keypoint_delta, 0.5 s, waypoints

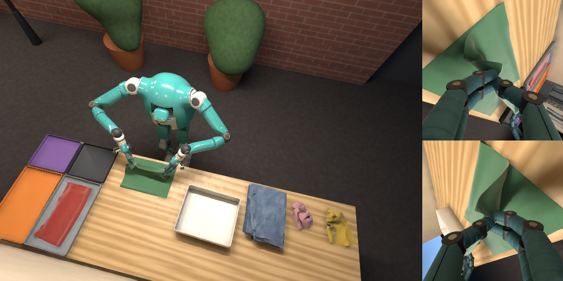R -498 1580 678, 35 71 -61, -26 70 67, 0, tips 0 -5 145, 12 6 145, -12 4 146. L -233 1579 613, -58 71 -39, -53 -70 -48, 0, tips 0 5 145, 12 -1 145, -12 -4 147. Base. Camera 2483, 5 87 48, 100 -5 0

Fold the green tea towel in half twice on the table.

R509513508489504500486503499t500524484i500481491m500480489 L495513513510505493513504491t500476485i500517490m500522488
